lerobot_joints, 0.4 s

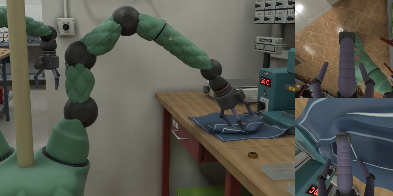R joints 91 -19 40 84 3 22 76, 31 -775 901, 1 -54 -84, -20 82 -53, 94. L joints -33 27 11 82 -18 73 40, 493 -49 974, 0 0 -100, 0 -100 0, 102. Torso joints 62. Camera -1183 -184 1269, 96 -18 -21, -18 -98 1
{"right_j1.pos": 90.6, "right_j2.pos": -18.7, "right_j3.pos": 39.6, "right_j4.pos": 84.2, "right_j5.pos": 3.1, "right_j6.pos": 22.1, "right_j7.pos": 75.5, "right_grip.pos": 92, "left_j1.pos": -33.0, "left_j2.pos": 27.1, "left_j3.pos": 10.8, "left_j4.pos": 81.6, "left_j5.pos": -17.5, "left_j6.pos": 72.6, "left_j7.pos": 40.1, "left_grip.pos": 100, "t1.pos": 61.8}

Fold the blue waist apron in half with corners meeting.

{"right_j1.pos": 92.4, "right_j2.pos": -16.3, "right_j3.pos": 39.3, "right_j4.pos": 81.9, "right_j5.pos": 8.8, "right_j6.pos": 23.0, "right_j7.pos": 69.8, "right_grip.pos": 98, "left_j1.pos": -33.0, "left_j2.pos": 27.1, "left_j3.pos": 10.8, "left_j4.pos": 81.6, "left_j5.pos": -17.6, "left_j6.pos": 72.6, "left_j7.pos": 40.2, "left_grip.pos": 100, "t1.pos": 61.8}
